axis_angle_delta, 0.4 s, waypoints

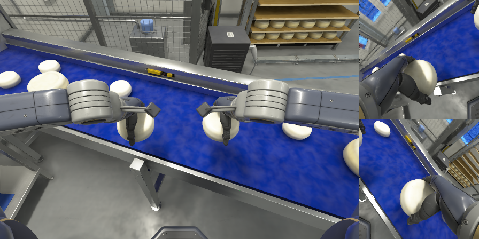R 428 -133 204, -3 0 -100, 100 9 -3, 96, tips 14 -14 122, 21 114 120, 4 108 125, -12 102 122, -28 101 104. L 425 126 206, -4 1 -100, -100 9 4, 96, tips 15 12 122, 22 -113 120, 5 -109 124, -12 -106 122, -28 -103 103. Base. Head 0 52. Camera 108 -7 638, 62 0 -78, 0 -100 -1

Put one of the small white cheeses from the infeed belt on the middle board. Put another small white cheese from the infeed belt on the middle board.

right position: 0.1 0.4 0.2; rotation: -0.98 0.16 0.13 0.3; gripper: 9.4; thumb: -0.3 1.8 0.2; index: -0.1 -2.9 0.7; middle: 0.0 -1.6 0.1; ring: 0.1 -0.7 0.2; little: 0.0 0.0 0.0
left position: 0.1 0.4 0.1; rotation: -0.99 0.03 0.17 0.4; gripper: 9.4; thumb: -0.5 -1.8 0.2; index: -0.2 2.7 0.7; middle: -0.1 1.3 0.2; ring: 0.1 0.6 0.1; little: 0.0 0.0 0.0
base: 2.6 7.5 7.4
head: 0.2 0.0
